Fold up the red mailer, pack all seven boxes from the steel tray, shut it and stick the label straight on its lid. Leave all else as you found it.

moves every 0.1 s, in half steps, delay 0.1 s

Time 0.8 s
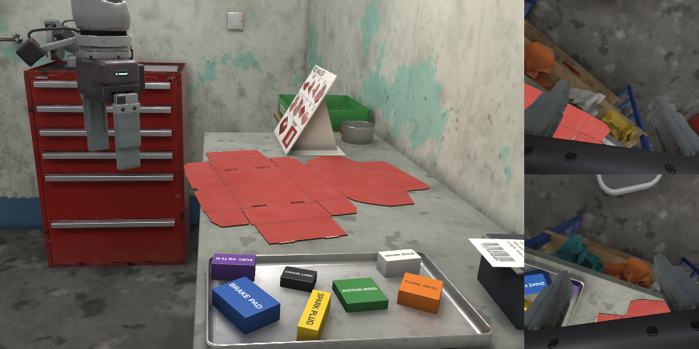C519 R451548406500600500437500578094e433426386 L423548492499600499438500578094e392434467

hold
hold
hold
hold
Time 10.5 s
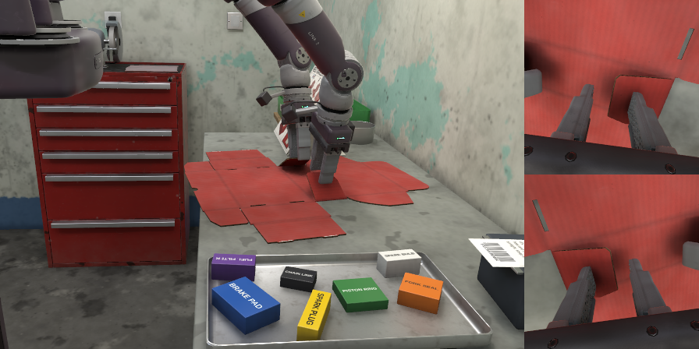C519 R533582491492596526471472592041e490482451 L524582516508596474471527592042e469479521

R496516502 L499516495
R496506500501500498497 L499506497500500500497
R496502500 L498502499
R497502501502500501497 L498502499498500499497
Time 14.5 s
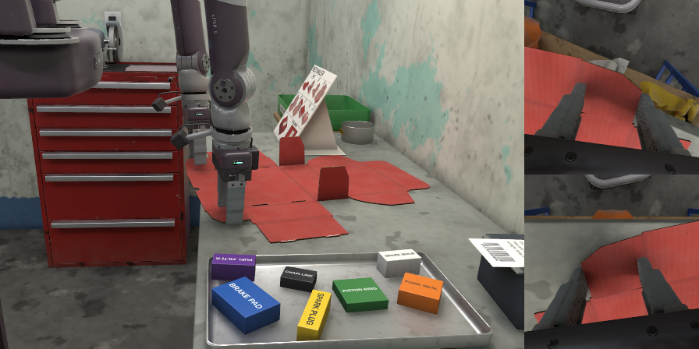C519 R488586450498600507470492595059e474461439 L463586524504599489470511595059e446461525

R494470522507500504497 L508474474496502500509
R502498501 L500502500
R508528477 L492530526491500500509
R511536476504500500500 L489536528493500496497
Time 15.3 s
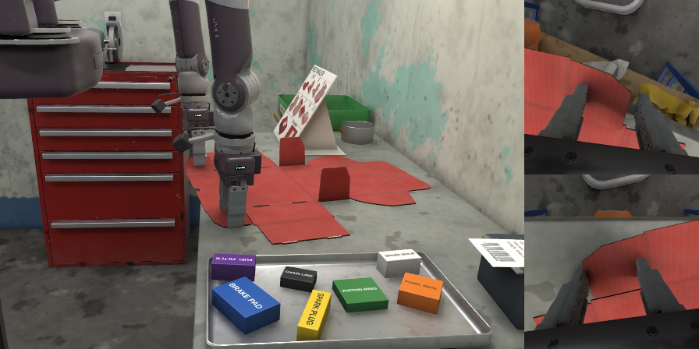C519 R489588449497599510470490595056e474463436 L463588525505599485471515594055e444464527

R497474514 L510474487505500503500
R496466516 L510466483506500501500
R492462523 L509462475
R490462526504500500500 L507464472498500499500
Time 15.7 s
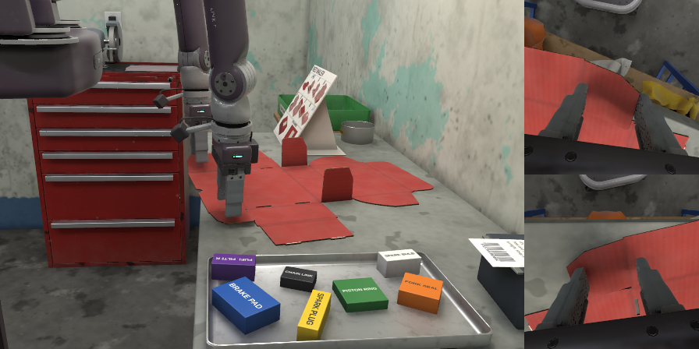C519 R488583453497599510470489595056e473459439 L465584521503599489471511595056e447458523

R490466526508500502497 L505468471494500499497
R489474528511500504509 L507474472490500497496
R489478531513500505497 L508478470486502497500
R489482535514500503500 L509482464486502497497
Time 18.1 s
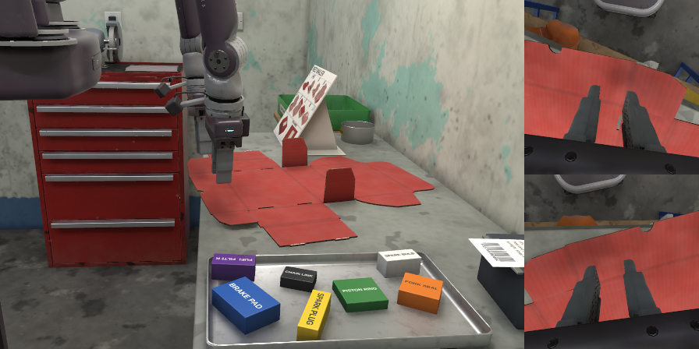C519 R483576465496599515470484594030e467453444 L469576509505599485472515595030e448452514

R451516470489500496500 L567512531511500504540
R435516481492500498500 L579510503506500501540
R434518483492500498500 L574508480504500500533
R452524487494500499500 L567508455504500500500
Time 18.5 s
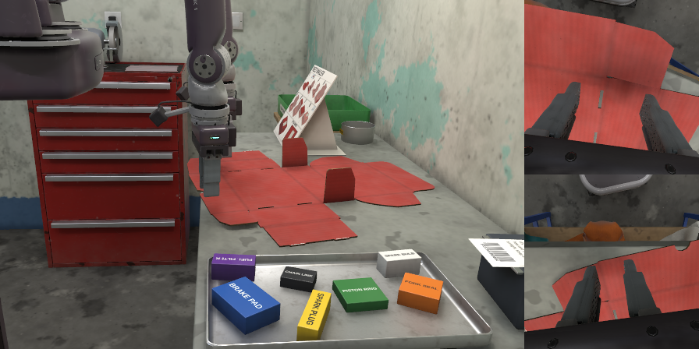C519 R476580457499600504470496595030e465454446 L480579517501600495471505595070e463453517

R473526491494500499500 L562508436
R490518494 L560508426503500499500
R498506499500500500497 L555512428504500500500
R498498499500500500496 L541522445
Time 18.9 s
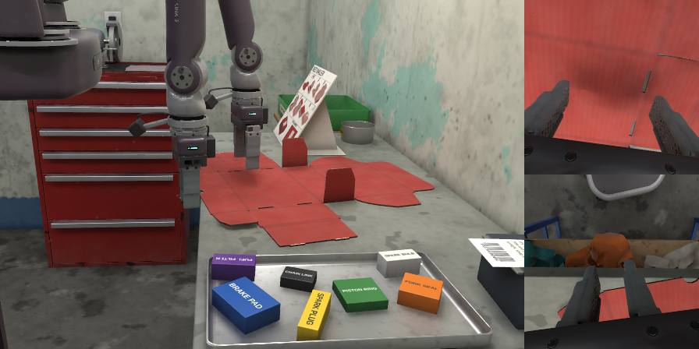C519 R470585455500600500470500595030e462458449 L494581505500600498471502596094e468459506

L524530465503500499500
R497498501500498500497 L511530485
L500526496
R497498501500500500497 L498522499
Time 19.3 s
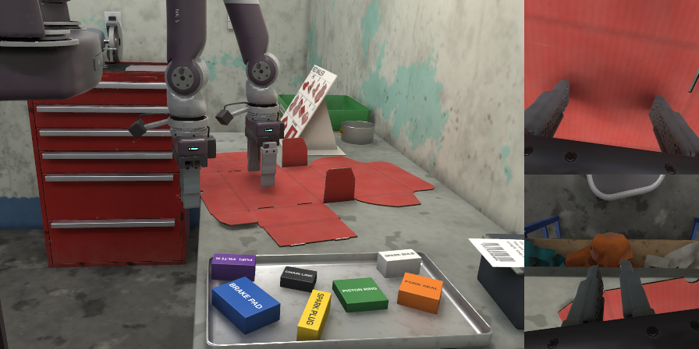C519 R470585455500600500470500595023e462458449 L501587497499600501470499596094e470467499

L500516500
R500500500500500500497 L500514500
hold
R500500500500500500497
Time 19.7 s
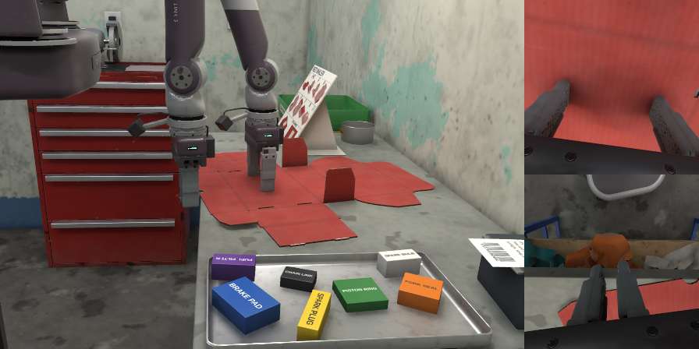C519 R469585455500600500470500595017e463458449 L501589497500600500471500596093e471469499

hold
R500498500500500500497
hold
R502500501500500500497
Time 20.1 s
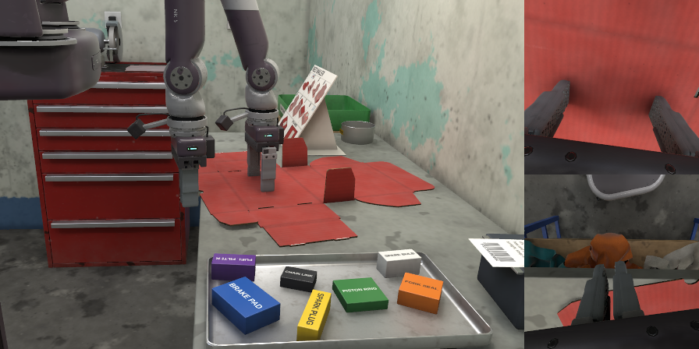C519 R469585455500600500470500595011e462458449 L501589497500600500471500596093e470469499

hold
R506498497502500501540 L499510502
R533486475503500502540 L499496502
R563476453508500502529 L500482504
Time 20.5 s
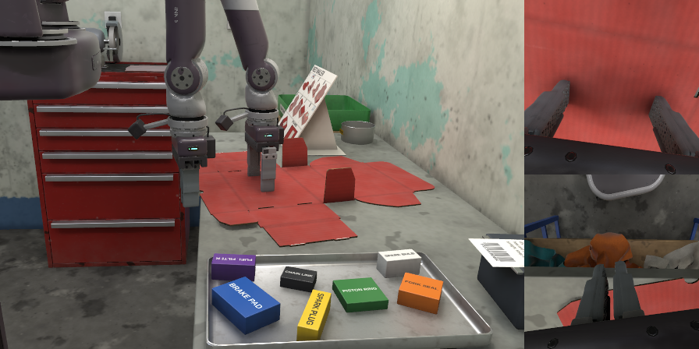C519 R470585454500600500470500595027e463458448 L501589497500600500471500596093e470469499

R583480451508500502500 L501480523
R585492456508498502500 L497490542501498498500
R567514471508498502500 L495506534
R546528485506500501500e533536475 L498516512e501508505
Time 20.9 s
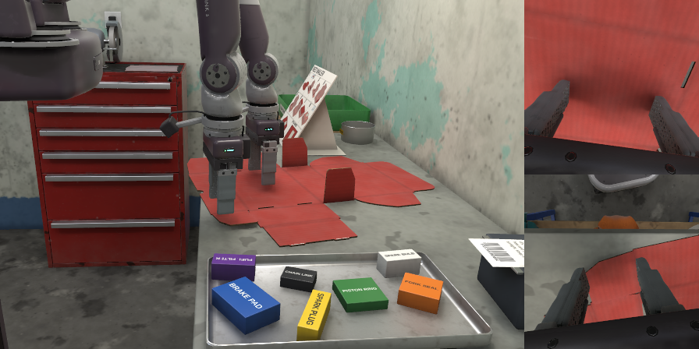C519 R487581445497600507469492595056e472456435 L501587502500600500470500595094e470466503

R522528494503500499500e522532490 L498518503e506520501
R505522499 L497516501e504518500
R498518499 L497512501e502514501
R498514499
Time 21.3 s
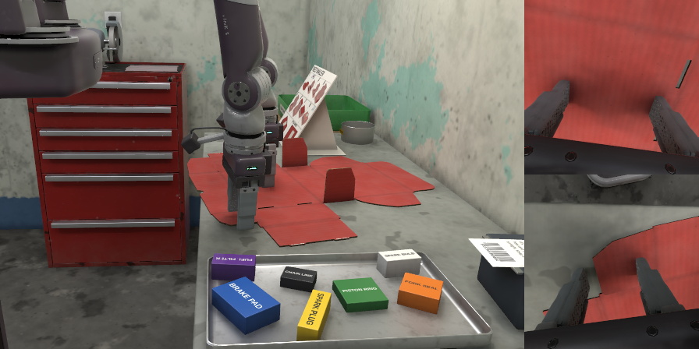C519 R493587443496599510469489594056e477463432 L501589503500600501470500595094e471468504

R500508500
hold
hold
R502504508502498501500
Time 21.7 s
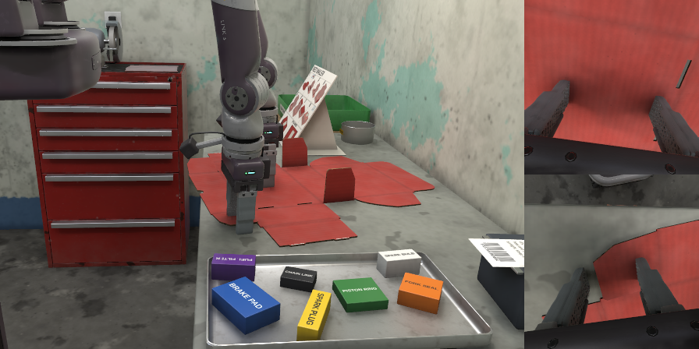C519 R493589443497599510469490594055e477464432 L501589503500600500470500595094e471469504

R502504513502496501500
R499504522
R498504529
R496496523
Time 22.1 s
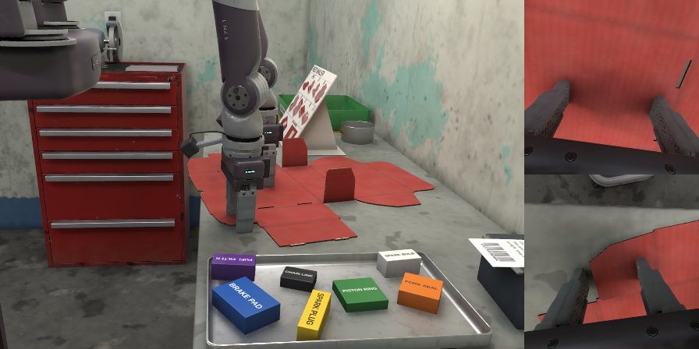C519 R493589445497600509468491594056e477464434 L501589503500600501470500595094e471469504

R497486517
R501476514
R500468516
R497464521503498499500
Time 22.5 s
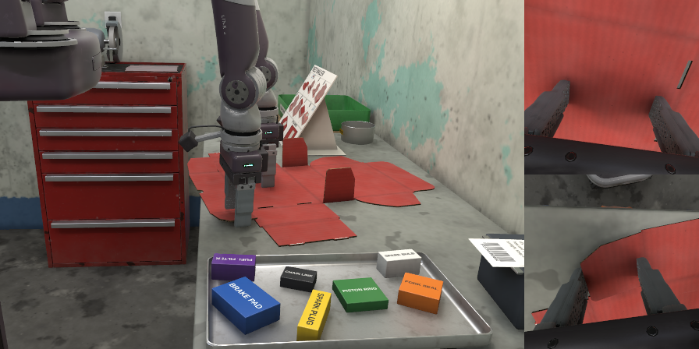C519 R492586447496600509468490594057e477462436 L501589503500600500470499595093e471469504

R498468520
R506496497
R513524473
R510534474
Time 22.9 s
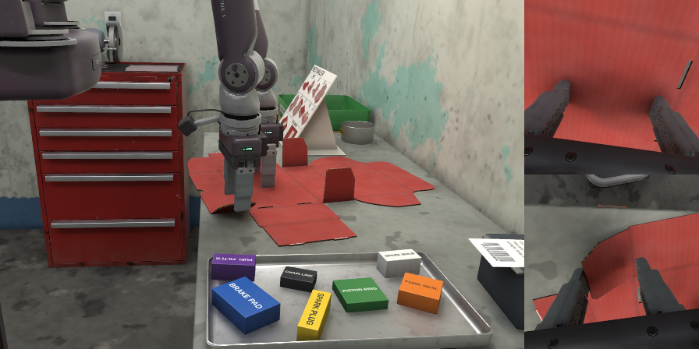C519 R492581448497600509467490594056e475457436 L501589503500600500470500595093e471469504

R502534488 L497512501
R495520509
R492502523
R494484519
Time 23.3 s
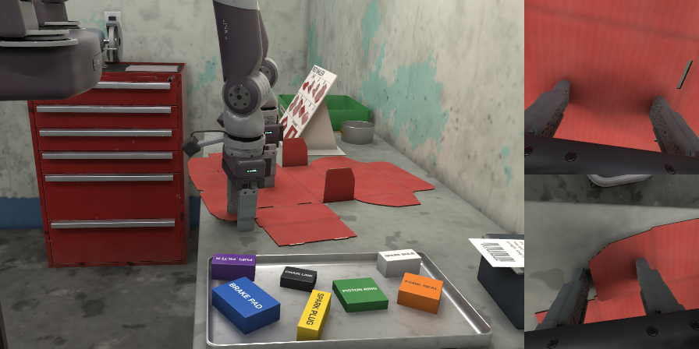C519 R493588446496599510467489594056e477464434 L501589503500600500470500595093e471469504

R494472515
R493466521
R491466525
R493478521
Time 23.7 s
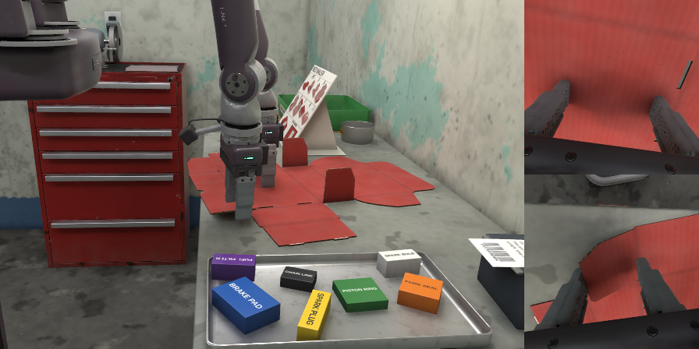C519 R492583449497600510467490594057e475459436 L501589503500600500470500595093e471469504

hold
hold
hold
R495486513503500502500
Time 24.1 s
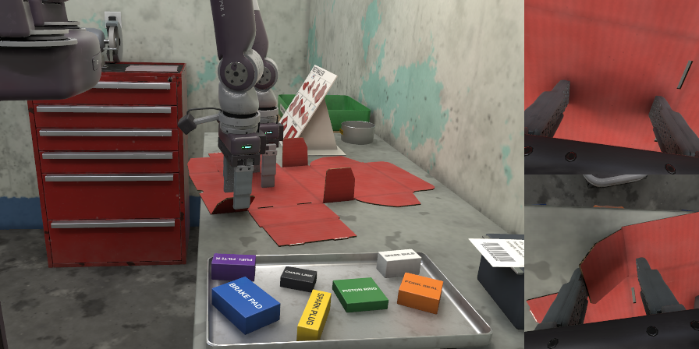C519 R491580451497599510467490594056e474456438 L501589503500600500470500595093e471469504

R492474526508500502497
R489472531511500504496
R489476531513500505509
R487484534513500505497
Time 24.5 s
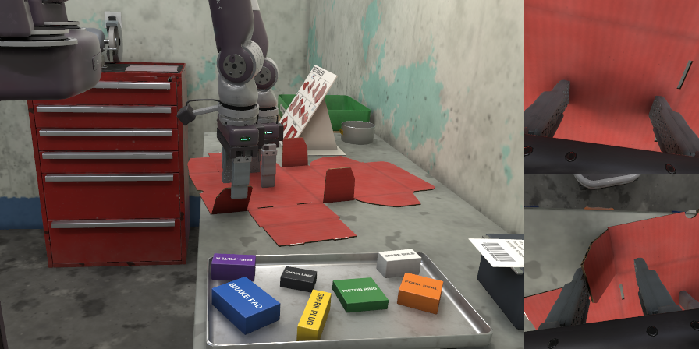C519 R490576456495599515467484593052e471454438 L501589503500600500470500595094e471469504

R486490540514500503497
R487502543511500504497
R488516541510500503497
R487530539506500501497
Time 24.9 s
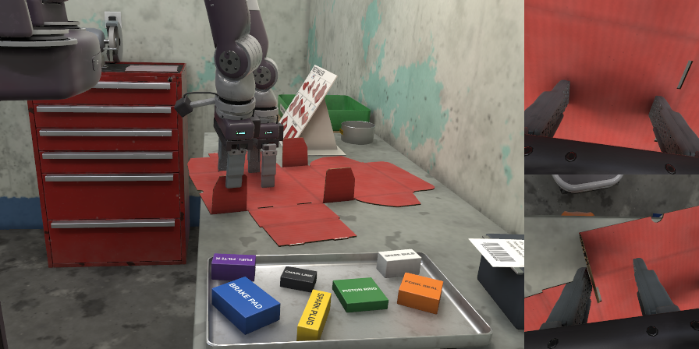C519 R487574464492597524468475591046e468454439 L501589503500600500470500595094e471469504

R487536534502500501497
R490538526502500501497
R493536517
R498526508501500498497
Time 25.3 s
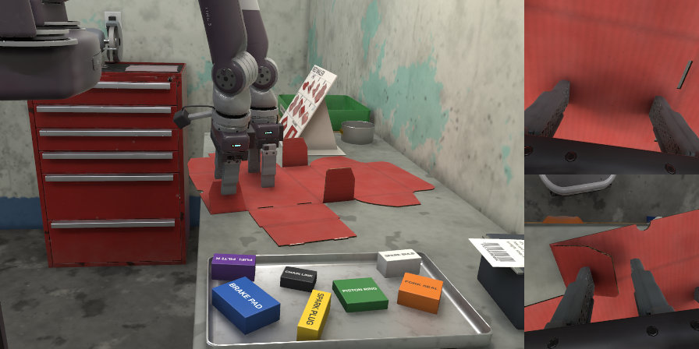C519 R484582471491596526468473591040e467462443 L501589503500600500470500595094e471469504

R498516503
R499506502500500500497
hold
R499502502502500501497
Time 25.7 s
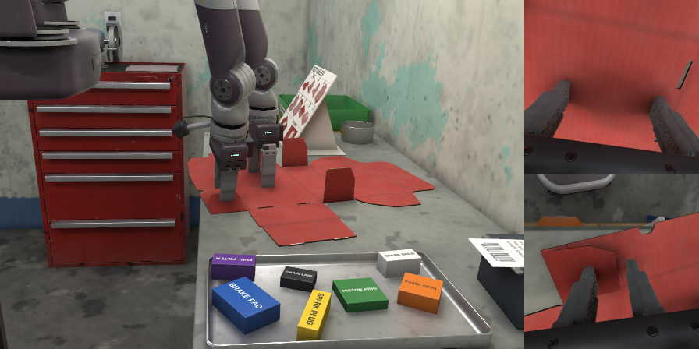C519 R484586472491596526468473591035e467465444 L501589503500600500470500595094e471469504

R499500502 L497508501
R500482496500500500497 L497488501
R502460488 L491466504498498499497
R507448472492500498497 L465460521495498497500
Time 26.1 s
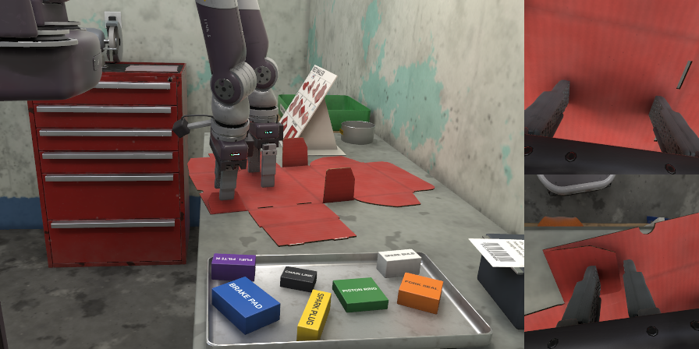C519 R484584472491596526468473591029e467464443 L501589504500600500470499595094e471468504

R510450455482500495500 L434468539490500497497
R518478436475500491504 L421476549490500497500
R530508432473500491500 L419484553490500497497
R558516466480500495500 L417490552489500499500
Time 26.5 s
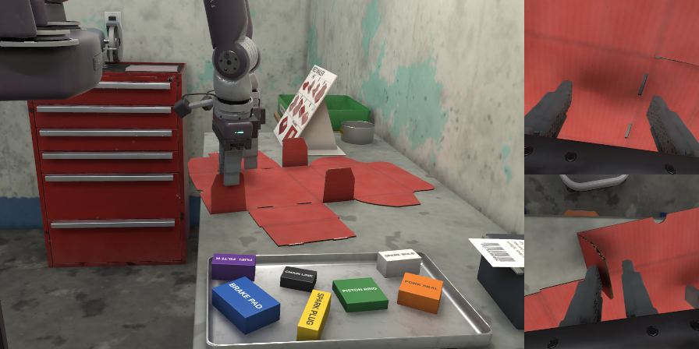C519 R487576462495599515467484593028e469453442 L489581510502600494469506595088e467457512

R583512512489500496540 L417496549489498499497
R576510548493500496540 L413504547489498499500
R559510570495500497534 L415512544489500496497
R538510586495500497500 L434524531489500496500
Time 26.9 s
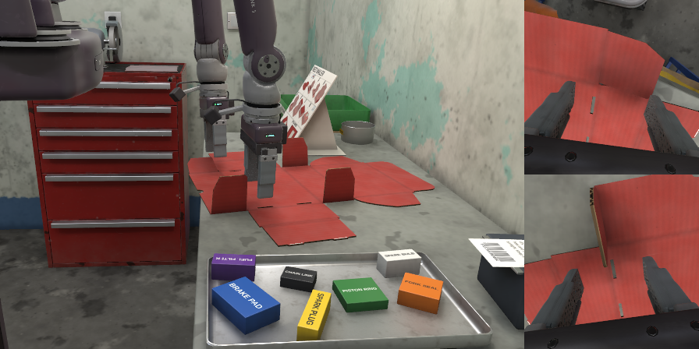C519 R502579463498600505467494594070e480456448 L472580521505599486469515594082e455455525

R524512592495500497500 L460536518489500499497
R517524572496500495500 L483534506
R513534546498500496500 L496526500500500500497
R507532520 L500516496
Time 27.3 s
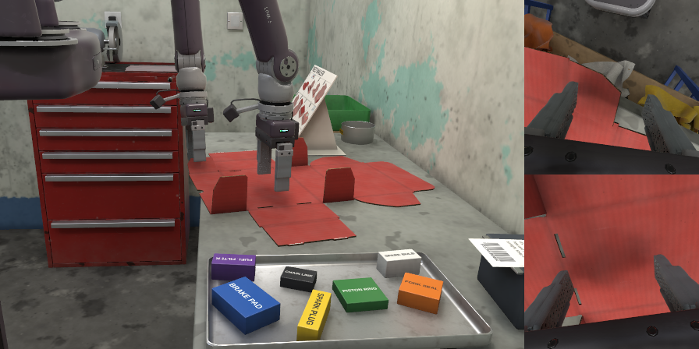C519 R508583481500600500467499594094e480465459 L462587526507597478469523592076e446462532

R502526504 L499510493500500500497
R498520499
R497516498 L498500499500500500497
R498512499
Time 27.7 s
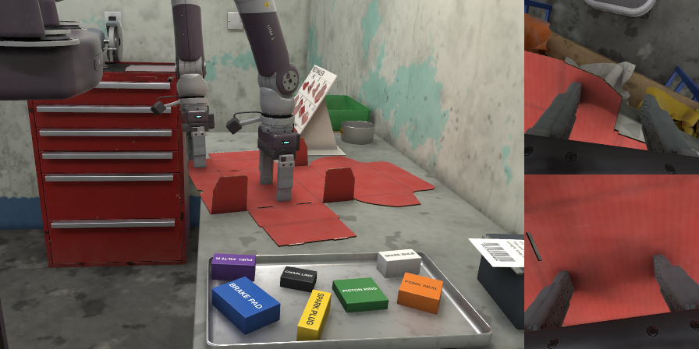C519 R509589484500600500467500594094e480471462 L463590525507597479469523592070e447465532

L500500500500500500497
hold
L501500498500500500497
hold
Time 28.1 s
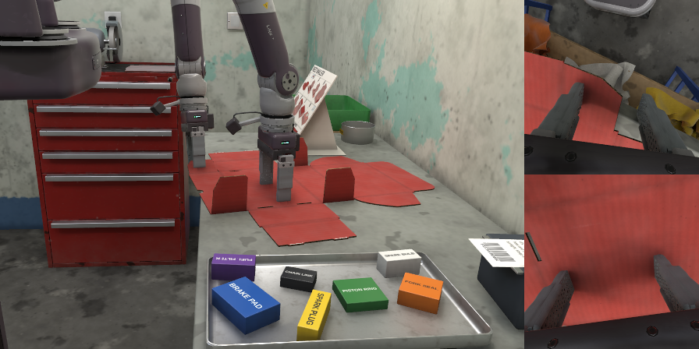C519 R509589484500600500467500594094e480472462 L462590525507597478469523592063e447465532

L500498500501500498497
hold
hold
hold
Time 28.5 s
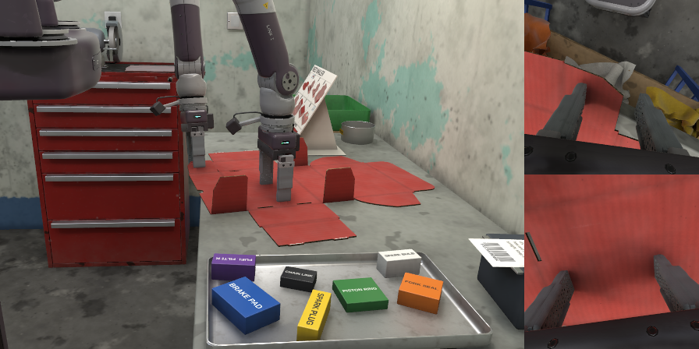C519 R509589484500600500467500594094e480472462 L462590525508597479469523592058e446465532

L506498490
L510498478
L510500478500500500503
L506498481500500500503
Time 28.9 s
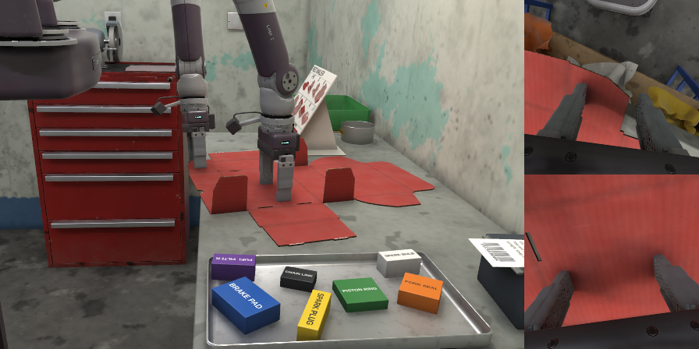C519 R509589484500600500467500594094e480472462 L464590523508597479469522593057e447465530

L502490488500500500497
L502482492
L505476491502500501500
L505472487505502503500
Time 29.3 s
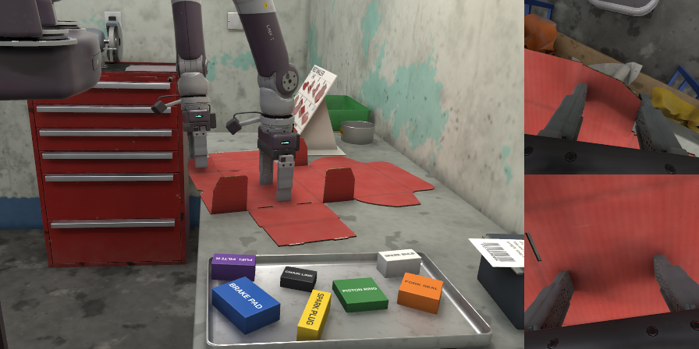C519 R509589484500600500467500594094e480472462 L464588520508598479469522593056e448463528

L506468481508502502500
L508468474508500502500
L506480481
L502494492
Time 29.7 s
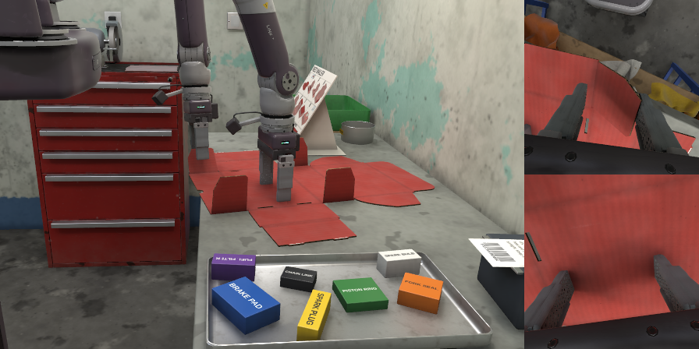C519 R509589484500600500467500594094e480472462 L466581517506599485469516594056e449456522

hold
hold
L505488487502500501500
L510476474502500501497
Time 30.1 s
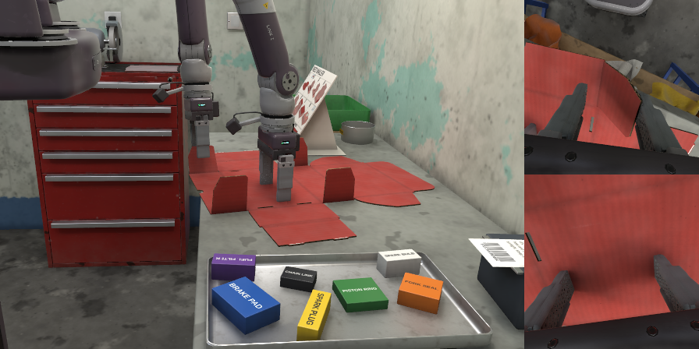C519 R509589484500600500467500594094e480472462 L466580516505599485469516594056e450455521

L512474470497500498496
L511478469490500497500
L511484465488500498497
L512490459486500497500
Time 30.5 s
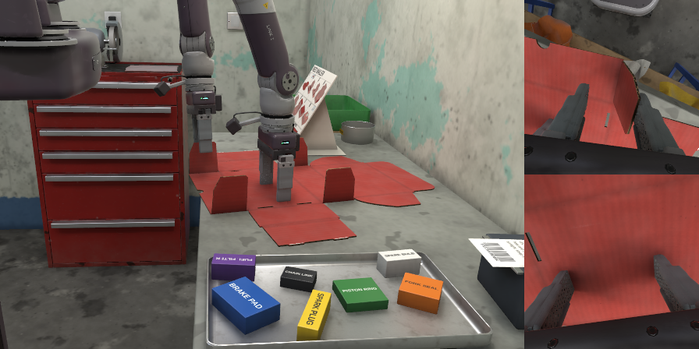C519 R509589484500600500467500594094e480472462 L468575510506598483469518593052e450451517

L513504457489502496497
L513516457490502497500
L513528461494500499497
L510536466
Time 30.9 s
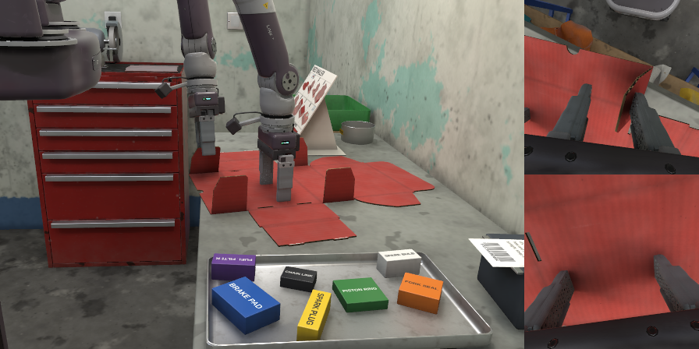C519 R509589484500600500467500594094e480472462 L471576501508597475470526592046e450453514

L508538474498500499497
L504534484
L502526492498500499497
L502516497
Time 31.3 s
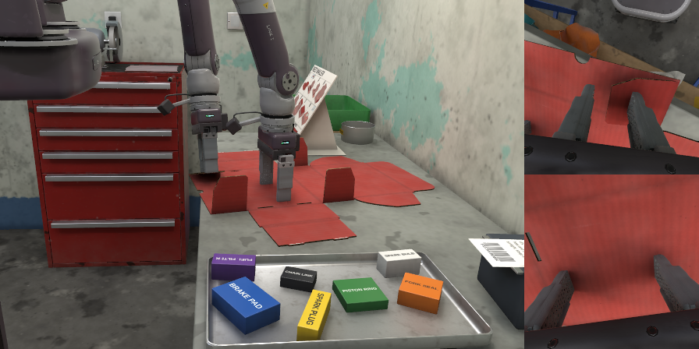C519 R509589484500600500467500594094e480472462 L473584496508596474470527591040e452461510

L501506498501498498497
hold
L501504498500500500497
L501500498
